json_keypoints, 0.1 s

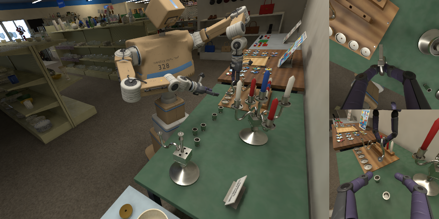R 364 107 190, 17 87 -46, 98 -19 0, 50, tips 0 -34 146, 0 33 147. L 389 259 200, 0 1 -100, 85 -53 0, 0, tips 0 1 141, 0 -4 146. Base. Camera 970 -549 637, -76 39 -53, 52 84 -12
{"right": {"points": [343.5, 2.1, 244.9, 329.5, 113.4, 189.5, 398.6, 99.9, 189.6], "thumb": [0.0, -34.3, 146.0], "index": [0.0, 32.6, 146.6]}, "left": {"points": [389.4, 258.1, 319.6, 397.7, 253.5, 199.6, 380.8, 264.1, 199.7], "thumb": [0.0, 1.1, 141.4], "index": [0.0, -3.5, 145.8]}, "base": [0.0, 0.0, 0.000]}

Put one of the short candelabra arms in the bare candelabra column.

{"right": {"points": [332.4, 26.5, 233.4, 335.8, 141.4, 187.4, 394.3, 123.4, 187.6], "thumb": [0.0, -28.5, 145.5], "index": [0.0, 25.3, 145.5]}, "left": {"points": [391.0, 246.9, 321.3, 399.4, 242.0, 201.3, 382.1, 252.0, 201.3], "thumb": [0.0, -22.0, 125.3], "index": [0.0, 37.5, 111.0]}, "base": [0.0, 0.1, 0.000]}
